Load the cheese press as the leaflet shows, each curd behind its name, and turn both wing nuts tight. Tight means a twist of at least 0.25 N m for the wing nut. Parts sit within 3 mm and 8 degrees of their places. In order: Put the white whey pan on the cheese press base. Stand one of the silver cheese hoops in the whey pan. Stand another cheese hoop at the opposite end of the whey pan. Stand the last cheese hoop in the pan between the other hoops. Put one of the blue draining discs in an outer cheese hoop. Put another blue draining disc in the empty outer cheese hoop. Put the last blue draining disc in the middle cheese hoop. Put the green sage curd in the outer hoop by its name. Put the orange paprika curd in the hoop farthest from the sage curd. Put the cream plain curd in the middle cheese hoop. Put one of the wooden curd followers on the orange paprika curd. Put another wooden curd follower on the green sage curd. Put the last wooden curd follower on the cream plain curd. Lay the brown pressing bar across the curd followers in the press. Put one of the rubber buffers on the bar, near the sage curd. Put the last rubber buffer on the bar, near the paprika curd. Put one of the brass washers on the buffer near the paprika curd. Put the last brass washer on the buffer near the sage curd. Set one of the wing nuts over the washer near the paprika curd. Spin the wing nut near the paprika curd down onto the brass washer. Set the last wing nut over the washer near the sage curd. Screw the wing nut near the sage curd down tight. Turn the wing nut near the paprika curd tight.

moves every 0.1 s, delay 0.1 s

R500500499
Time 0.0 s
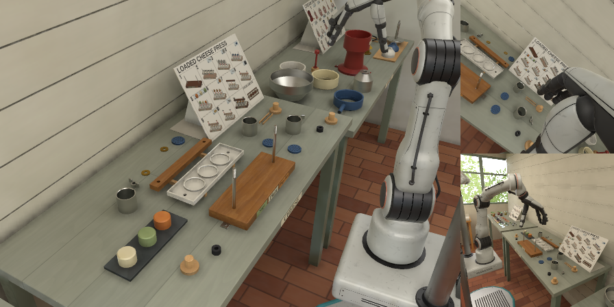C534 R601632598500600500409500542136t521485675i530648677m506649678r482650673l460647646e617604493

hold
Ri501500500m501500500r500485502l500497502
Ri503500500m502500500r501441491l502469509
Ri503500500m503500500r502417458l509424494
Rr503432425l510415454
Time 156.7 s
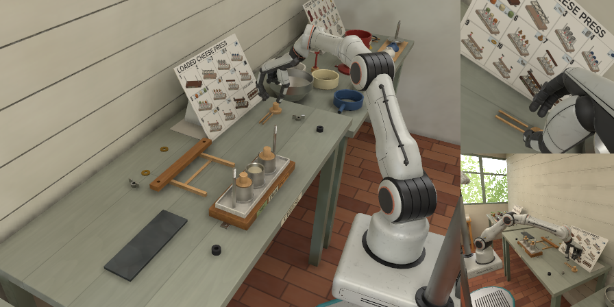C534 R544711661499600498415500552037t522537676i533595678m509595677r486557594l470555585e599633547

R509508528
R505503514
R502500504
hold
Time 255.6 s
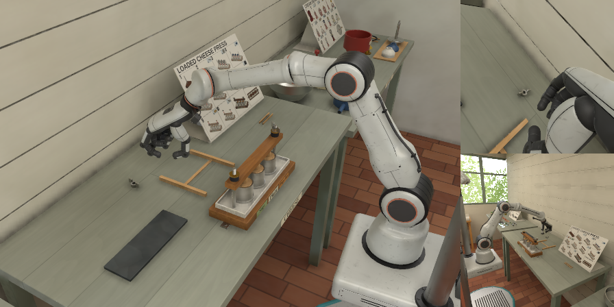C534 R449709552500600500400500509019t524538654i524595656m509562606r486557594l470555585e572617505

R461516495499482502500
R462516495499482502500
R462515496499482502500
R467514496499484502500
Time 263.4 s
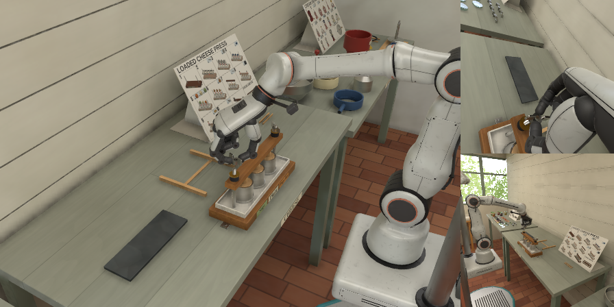C534 R503686513498600499403498476006t524546654i526583656m509564589r485561579l469559572e624604477

R499504499501500499500
R499505499500500498500
R500505499
R500505499
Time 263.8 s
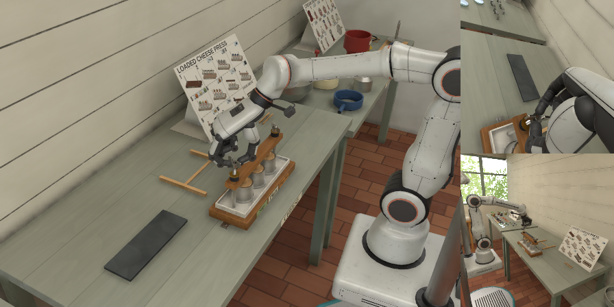C534 R503688512501600500403501477006t524546654i526583656m509564589r485561579l469559572e623603478

R500505499501500500500
R501505500
R501505501
R501505501
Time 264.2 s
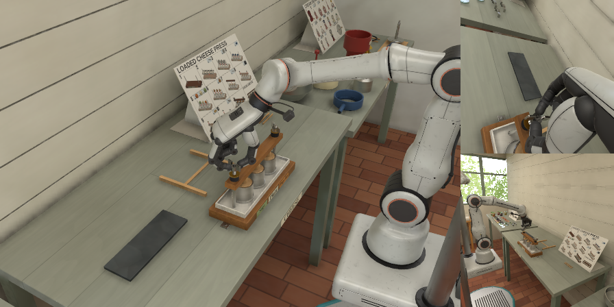C534 R503690512501600500403501476006t524546654i526583656m509564589r485561579l469559572e623603478

R500505500
R500505500
R501505500
R501503500
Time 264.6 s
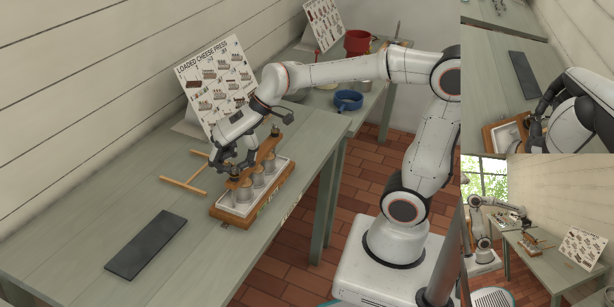C534 R502693512501600500403501476006t524546654i526583656m509564589r485561579l469559572e622603479

R501502500
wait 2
R501501500t501504499i501497499
R501499500t500500501i500499500
R501496500t500499500i500501500
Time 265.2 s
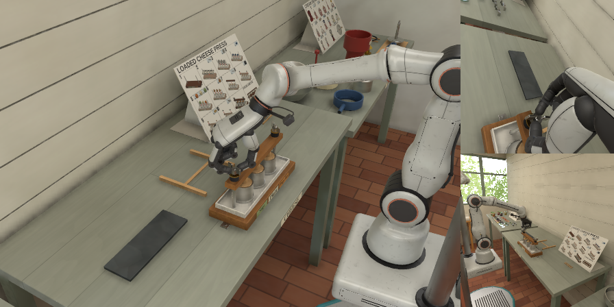C534 R503693512501600500403501477006t524546654i526583656m509564589r485561579l469559572e622603479

R501493500t500498500i500501500
R501489499t500498499i500502499
R501487499499500501500t500497499i499503499
R501488499t500492501i499510500m500498506r500498505l501498503
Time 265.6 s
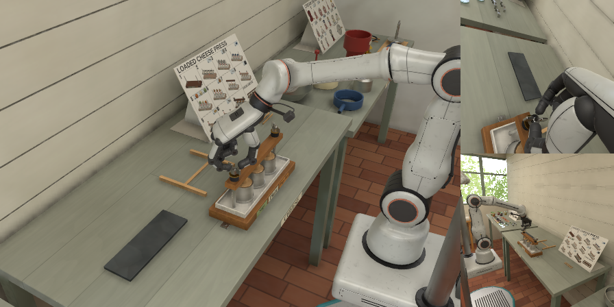C534 R503690512501600500403501476010t524544654i526585656m509564589r485561579l469559572e623603478

R502490499t499487502i498514500m500499508l501496505
R506494496500498500500t496485511i497517509m500500508r500497509l500499506
R510498494500497500500t497486517i497517519m500500509r500499506l500499504
R512499497500496500500t502486518i499511518m500499507r500500505l501500502
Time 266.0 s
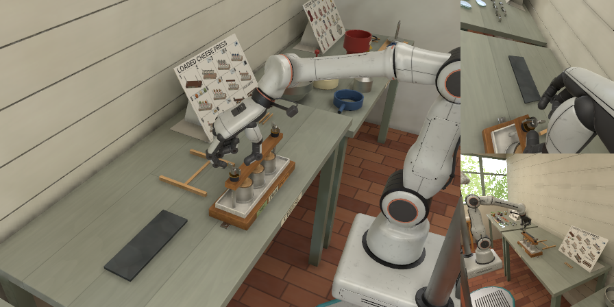C534 R504687510500600500403500475033t521529662i522603662m509563598r486558587l469556578e625604477

R512499503500496500500t502493511m499499506r500500503l501500502
R509500510499496500500t501498504i500504504r500500503l501500502
R505500516499496499500t500500501r500500503l500500502
R504500521500496499500t501499500r500500502l500500502
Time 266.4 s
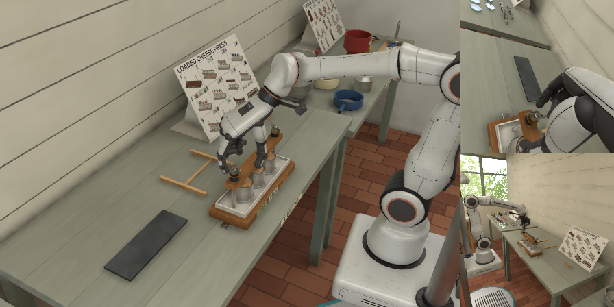C534 R509686512500600499405499469047t523519676i522614678m508562605r486558592l469556581e627604476

R506500522500496499500t500498500r500499502l501500503
R512500518500496500500t498499500l501500502
R517500514500496500500
R520500505500497499500i500497500l500499501
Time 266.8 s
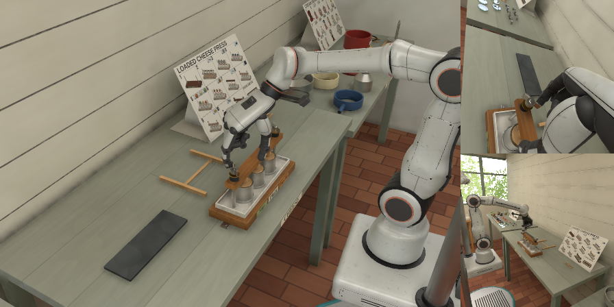C534 R512686520499600499407499463051t522518676i521618678m508562605r486557594l470556584e622603477

R520500497500496499500i500495500
R516500488501496499500i500494500
R509500482500496499500i501494500
R500500480500496499500i501496500
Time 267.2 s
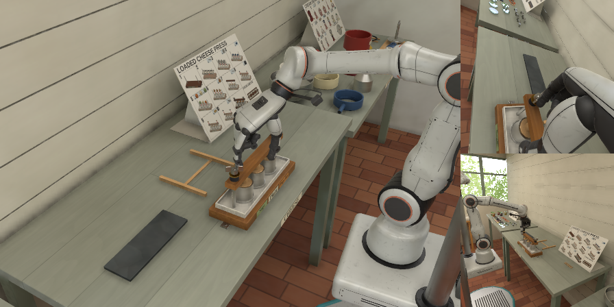C534 R519687518500600500409500459050t521518677i520615678m508562605r486557594l469555585e626604473

R492500481500495499500i501499500
R484500486499495499500i501501500
R479500494499495500500i501504500
R479501504500496500500i501505500
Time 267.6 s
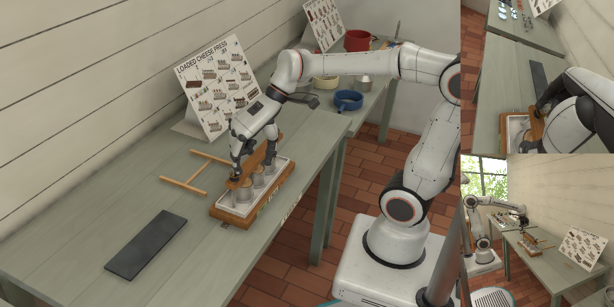C534 R515687512501600500412501453047t521518677i522609678m508562605r486557594l469555585e626604475

R481500512500496501500i500506500
R487500519499496501500i499506500
R495500524500497501500
R504500523500497501500
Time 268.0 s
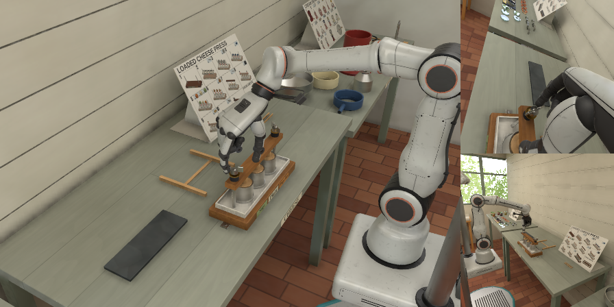C534 R508687517501600499415500447050t521518677i523617678m508562605r486557594l469555585e617603481

R512499519500497500500i498500500
R517500512500497500500i498498500
R521500505501496500500i499496500
R520500495501496500500i500494500
